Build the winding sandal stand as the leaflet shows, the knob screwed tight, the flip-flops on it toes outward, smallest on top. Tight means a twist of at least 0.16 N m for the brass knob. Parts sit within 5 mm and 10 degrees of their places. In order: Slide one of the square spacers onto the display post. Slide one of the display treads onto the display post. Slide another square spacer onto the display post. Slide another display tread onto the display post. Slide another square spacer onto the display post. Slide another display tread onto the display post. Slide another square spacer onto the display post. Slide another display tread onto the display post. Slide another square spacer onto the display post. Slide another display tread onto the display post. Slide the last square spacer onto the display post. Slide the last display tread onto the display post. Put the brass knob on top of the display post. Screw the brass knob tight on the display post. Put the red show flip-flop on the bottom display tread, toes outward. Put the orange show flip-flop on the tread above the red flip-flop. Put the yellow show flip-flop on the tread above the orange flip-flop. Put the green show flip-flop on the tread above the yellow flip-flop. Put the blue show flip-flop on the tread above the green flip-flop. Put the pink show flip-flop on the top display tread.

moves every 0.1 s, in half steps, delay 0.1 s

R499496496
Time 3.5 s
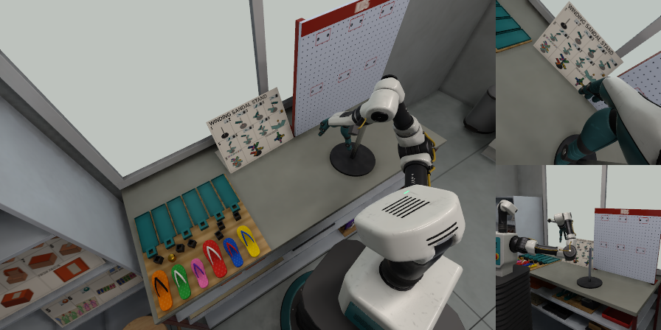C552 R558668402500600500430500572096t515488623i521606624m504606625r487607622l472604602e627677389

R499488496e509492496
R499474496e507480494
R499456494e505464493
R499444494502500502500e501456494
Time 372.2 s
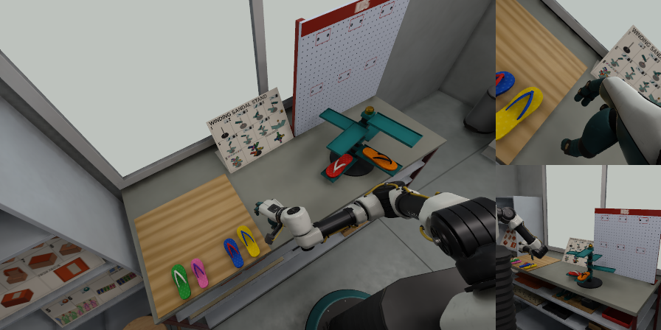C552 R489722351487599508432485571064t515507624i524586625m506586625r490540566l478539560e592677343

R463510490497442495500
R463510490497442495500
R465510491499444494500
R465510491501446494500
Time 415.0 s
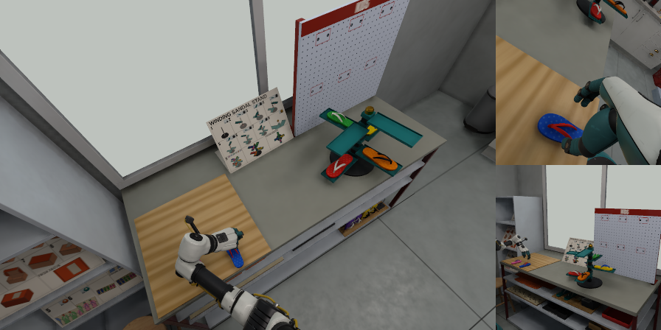C552 R451731335495599509588500547061t515509624i523585626m506585625r490540566l478539559e488684261

hold
hold
hold
R503516495t500504500i500497500m500496500
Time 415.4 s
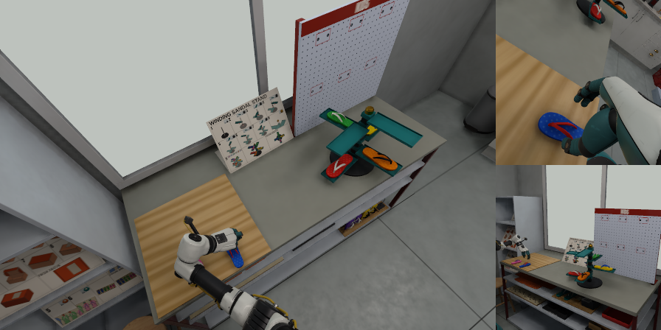C552 R450731334495599509588500547061t515509624i523585626m506585625r490540566l478539559e488684261

R502538491t500505500i500496500m500495500
R502552489t500505500i500496500m500495500
R502554491t500505500i500495500m500495500
R501546496t500504500i500495500m500495500
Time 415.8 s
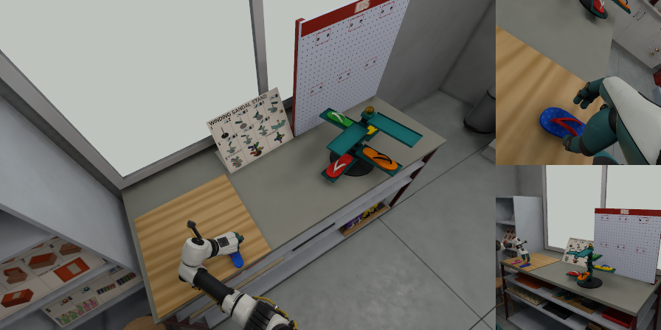C552 R451741333495599509588500547050t515514624i523580626m506579626r490540566l478539559e488684260

R500534498t500504500i500495500
R500516498t500503500i500498500l501500500
Ri500499500
R500496498t500504499i500497499m500497499
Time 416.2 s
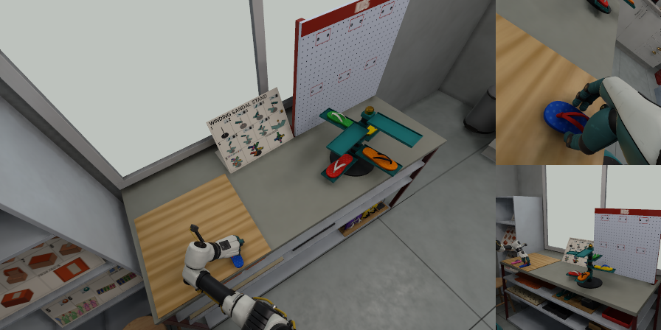C552 R451746333495599509588500547042t515518624i523576626m506576625r490540566l479539560e487684260

Rt501500500i501500500m500499500
Rt500499500
Rt500503500i500496500m500496500
Rt500504500m500495500
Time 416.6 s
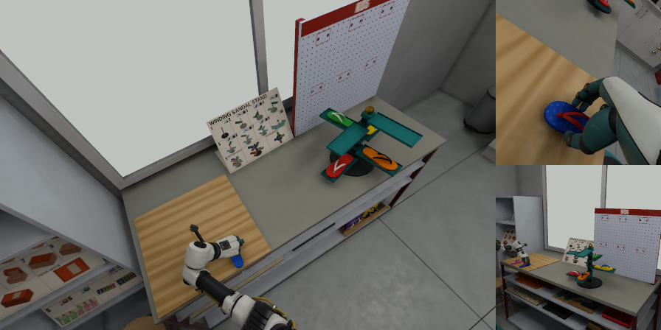C552 R451746333495599509588500547040t515519624i524574625m506574625r490540566l479539559e487684261

Ri500495500m501500500
Rt500503500i500495500m500503500
Rt500503500i500495500m500503500
Rt500503500i500495500
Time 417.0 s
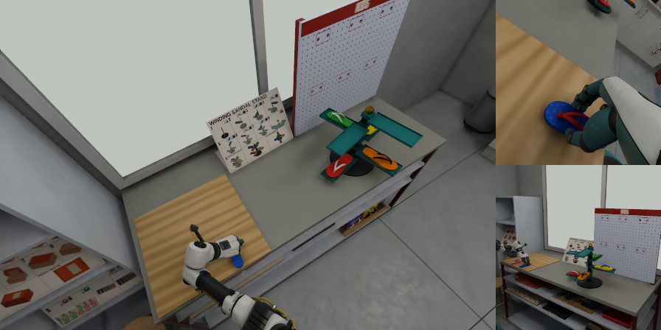C552 R451746333495599509588500547031t515524624i524567625m506574625r490540566l479539559e487684261

Rt500503500i500495500
Rt500503500i500495500
Rt500503500i500495500
Rt500498500i500495500
